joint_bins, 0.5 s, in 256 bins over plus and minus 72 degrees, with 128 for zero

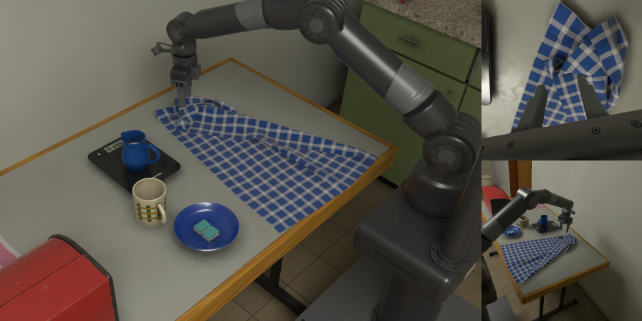R joints -14 54 4 61 -3 65 -12, 762 208 101, 0 0 -100, 51 -86 0, 46. Camera -289 1134 1077, 50 -57 -66, -72 -69 5

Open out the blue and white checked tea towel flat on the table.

123 129 120 128 135 126 163 186
